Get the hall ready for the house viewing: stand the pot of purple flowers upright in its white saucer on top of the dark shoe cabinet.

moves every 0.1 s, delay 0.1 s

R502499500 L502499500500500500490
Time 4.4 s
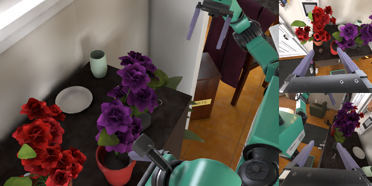C547 R545634429467553422406489532080e600665482 L490636323443568545552487585080e569647274

L502505502500498501500
L501515506501495502471
L501527511501492504500
L502537515501490505480
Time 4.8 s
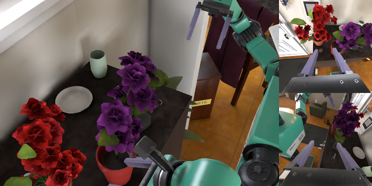C547 R545634429467553422406489532080e600665482 L489640324439567543548487587051e571649273

L502542519502489505500
L501544523502490505500
R501500500 L499544525502492504500
L496542525502494503500
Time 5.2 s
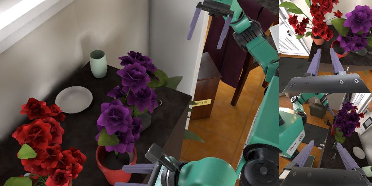C547 R546634429467554422406489532080e600665482 L489658333428561534535489593031e581655273

L495535522502496503500
L496526517501498502503
L498515510
L500505504
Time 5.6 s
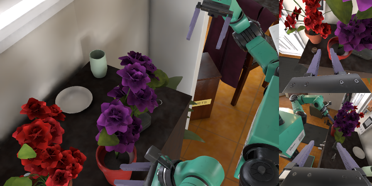C547 R545634429467553422406489532080e600665482 L486672342424557532530488595033e582653273

L501500500500500500496
hold
hold
hold
hold
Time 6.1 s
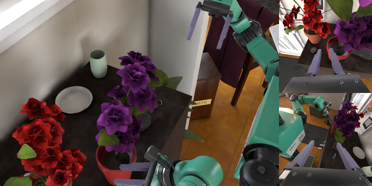C547 R546634429467553422406489533080e600665482 L486673342424557532530488595029e582653273

hold
L502499499
hold
hold
hold
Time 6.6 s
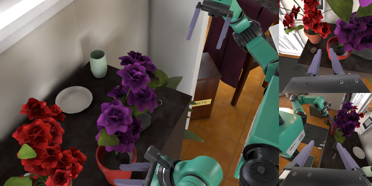C547 R545634429467553422406489532080e600665482 L486673342425557532530488595029e582653273

L500500500
L497503505
L492507511501499500500
L488510514
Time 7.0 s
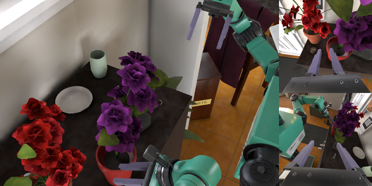C547 R546634429467553422406489533080e600665482 L485674343425558531530488595029e580652273

L485512513
L485512510
L486511507
L489509505
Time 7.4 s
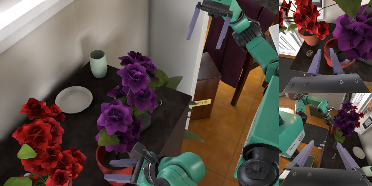C547 R545634429467553422406489533080e600665482 L478679349425558531530487595029e570649273

L492507504
L496503502
hold
hold
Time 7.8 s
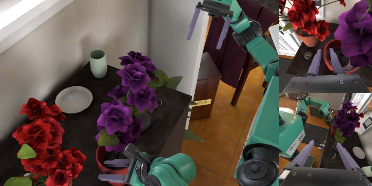C547 R545634429467553422406489533080e600665482 L475682350424557531530487595029e564650274

L502499499500500500472
hold
L501500500
L500500500
hold
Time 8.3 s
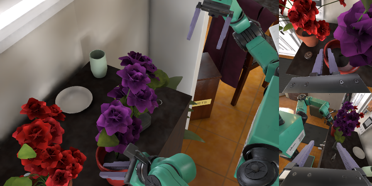C547 R546634429467553422406489533080e600665482 L475682350424557531529487595014e564650274

hold
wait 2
L501494500
L501487501
L500477504
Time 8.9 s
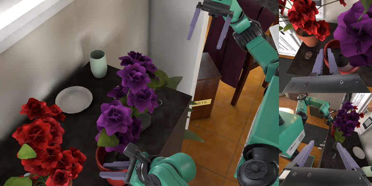C547 R545634429467553422406489532080e600665482 L475681350425558531530488595014e564650274

L500473509501500501500
L500475513
L500482513
L501489509
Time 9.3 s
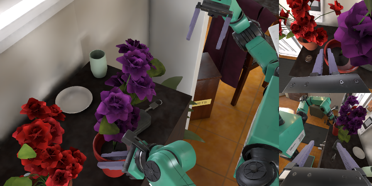C547 R545634429467553422406489532080e600665482 L474672354424558531529488595013e555652275

hold
hold
hold
hold
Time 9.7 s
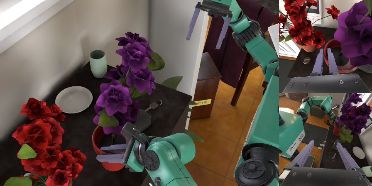C547 R545634429467553422406489532080e600665482 L473670355424557531530488595013e554652275

hold
L502499501
hold
L503498501
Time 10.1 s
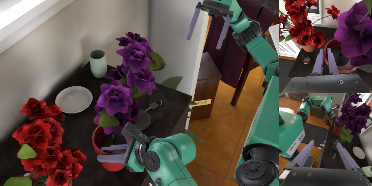C547 R545634429467553422406489533080e600665482 L474670355424557531530488595013e553652275

hold
hold
hold
L498495506
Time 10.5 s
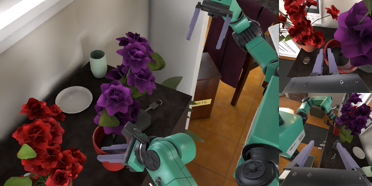C547 R545634429467553422406489532080e600665482 L474670356424557531530488595013e553652275

L493493513501501499500
L487492521
L482492528502501500500
L477493535502501500500e442542545
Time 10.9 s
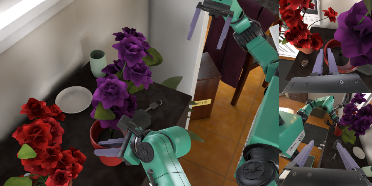C547 R546634429467553422406489533080e600665482 L471669360425558531530488595013e542659279

L474494541502502500500e451531551
L473494546e461516552
L474496547501502500500e470509549
L474497547501503500500
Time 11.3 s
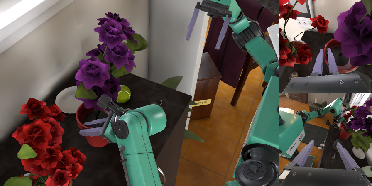C547 R545634429467554422406489533080e600665482 L458668376426559533531487594013e520673299

L473499546
L472500545502502501500
L472501545502502501500
L474503544501502501500
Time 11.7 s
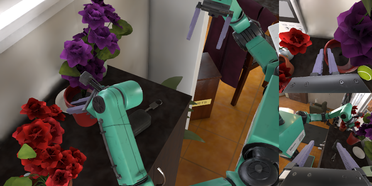C547 R545634429467553422406489533080e601665482 L446669396428560534534487593013e511673319

L477503543501502501500
L482503537502502501500
L487502530502502500500
L491501521
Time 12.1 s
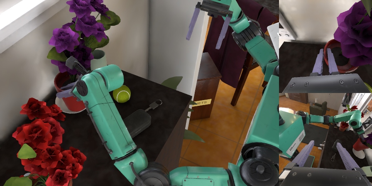C547 R545635429467553422406489533080e601665482 L433672416429560536536487592013e509669340

L495499514
L498498506501501501500
hold
hold
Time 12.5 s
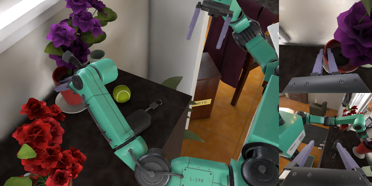C547 R545634429467553422406489533080e601665482 L431674422429561537537487592013e510668344

L502496498
L502497499502500500500
L502497499
L501500500
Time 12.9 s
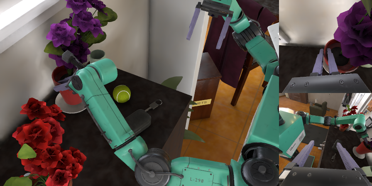C547 R545634429467553422406489533080e601665482 L431673421429560537537487592013e510668344

L499506503
L498511504500500500500
L499511502
L501510500
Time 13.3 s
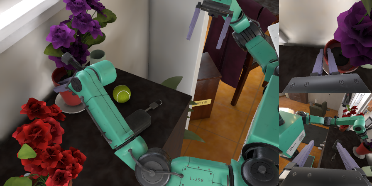C547 R545634429467553422406489533080e601665482 L430676423429560537537487592013e510669345

L502508499
L502505499
hold
L503499498501500499500
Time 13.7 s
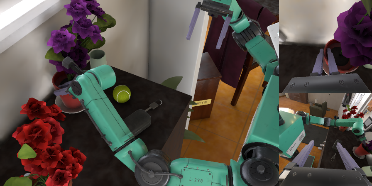C547 R545634429467553422406489532080e601665482 L429681423429560537537487592013e510671345

hold
hold
L501500499500500500516
hold
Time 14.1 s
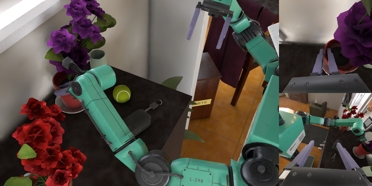C547 R545634429467553422406489533080e601665482 L429681423430561537537487592013e510671345

hold
hold
L504497497
L509491494
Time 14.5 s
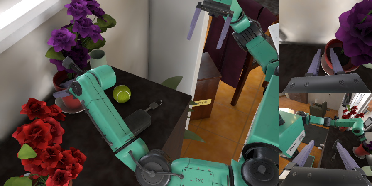C547 R546634429467553422406489533080e600665482 L429681423429560537537487592029e510671345

L514486491
L518484488
L522483485
L526481482
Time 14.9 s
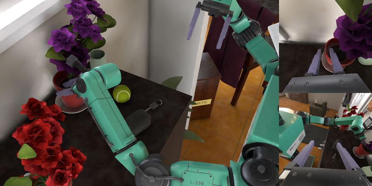C547 R545634429467553422406489532080e600665482 L434676420429560537537487592029e510671341

L529482478500500500527
L530484473
L528489471499500499540
L522495474499500499536
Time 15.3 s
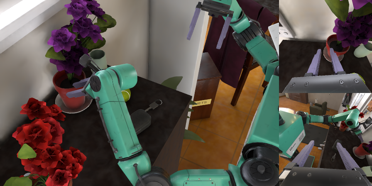C547 R546634429467553422406489532080e600665482 L446669412429559537537487592044e509671331

L514499482
L506500492
hold
hold
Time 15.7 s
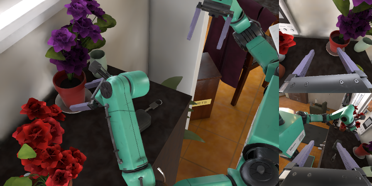C547 R546634429467553422406489532080e600665482 L452668404429560537537487592080e510672324

hold
hold
hold
L501498496
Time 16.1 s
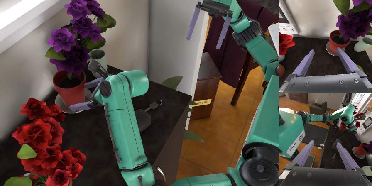C547 R545634429467553422406489532080e600665482 L452668405429560537537487592080e510672324

hold
hold
L501499499
hold
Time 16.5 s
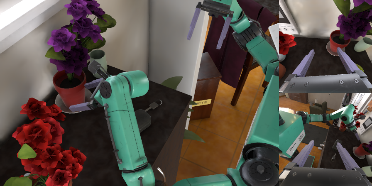C547 R546634429467553422406489533080e600665482 L452668404429560537537487592080e510672324

hold
hold
hold
hold
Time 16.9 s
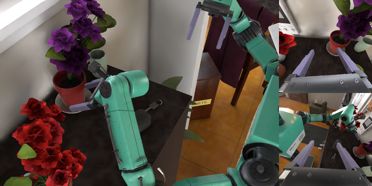C547 R546634429467553422406489533080e600665482 L452668404429560537537487592080e510672324

hold
hold
hold
hold
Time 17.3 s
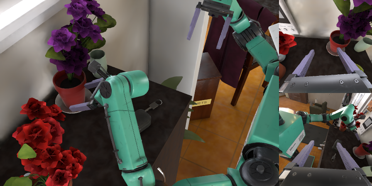C547 R546634429467553422406489532080e600665482 L452667404429560537537487592080e510672324

done
